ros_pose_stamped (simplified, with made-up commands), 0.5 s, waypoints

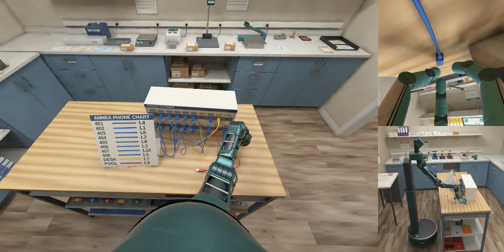R 649 -309 42, 71 -23 -67, 67 51 53, 21, tips 0 -10 153, 26 15 152, -14 8 152. Base. Head 0 50. Camera 107 0 758, 64 0 -77, 0 -100 0
pose: {position: {x: 0.6487, y: -0.3092, z: 0.0423}, orientation: {x: 0.485, y: 0.774, z: 0.098, w: 0.395}}
gripper: {position: 0.0208}
thumb: {thumb_x: 0.0000, thumb_y: -0.0102, thumb_z: 0.1527}
index: {index_x: 0.0260, index_y: 0.0150, index_z: 0.1524}
middle: {middle_x: -0.0138, middle_y: 0.0080, middle_z: 0.1525}
base: {forward: 0.0000, left: 0.0000, turn_left: 0.000}
head: {pan: -0.001, tilt: 0.872}

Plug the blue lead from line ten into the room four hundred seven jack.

pose: {position: {x: 0.6451, y: -0.3137, z: 0.0263}, orientation: {x: 0.533, y: 0.733, z: 0.072, w: 0.416}}
gripper: {position: 0.0206}
thumb: {thumb_x: 0.0000, thumb_y: -0.0101, thumb_z: 0.1527}
index: {index_x: 0.0260, index_y: 0.0152, index_z: 0.1527}
middle: {middle_x: -0.0138, middle_y: 0.0077, middle_z: 0.1522}
base: {forward: 0.0001, left: 0.0000, turn_left: 0.000}
